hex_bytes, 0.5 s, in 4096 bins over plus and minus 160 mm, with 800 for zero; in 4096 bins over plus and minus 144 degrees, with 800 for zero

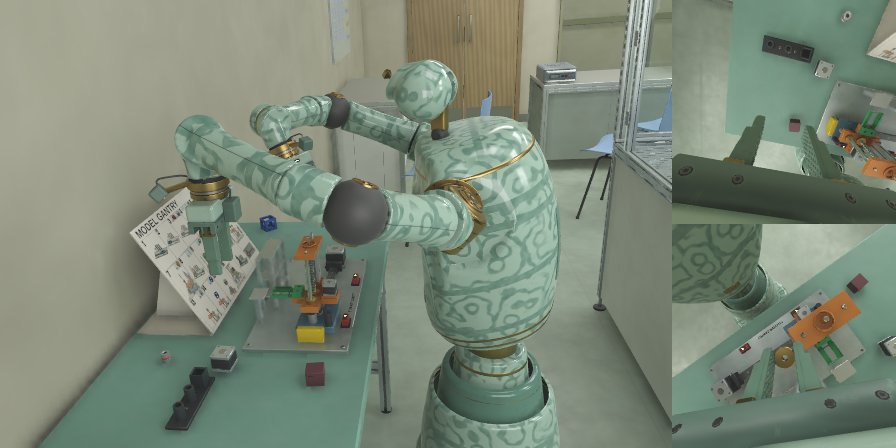R -95 437 1199, 34 91 -22, -52 -1 -86, 24. L -232 407 879, -1 100 0, 15 0 99, 46. Base. Camera 704, -3 37 93, 100 8 0

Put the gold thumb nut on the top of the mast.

7EB80D8448008007F9DDD800800800800800800955800800800
